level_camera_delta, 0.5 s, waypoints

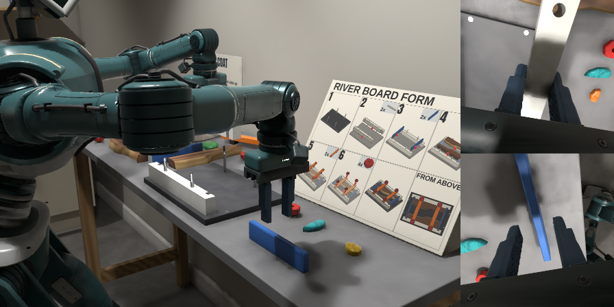R 77 368 832, 0 100 0, -84 0 -54, 37. L -72 303 1322, -1 100 0, 84 1 54, 25. Base. Camera 456, -1 29 96, 100 2 0

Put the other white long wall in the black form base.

R500499500500500500500 L583512391500500500476
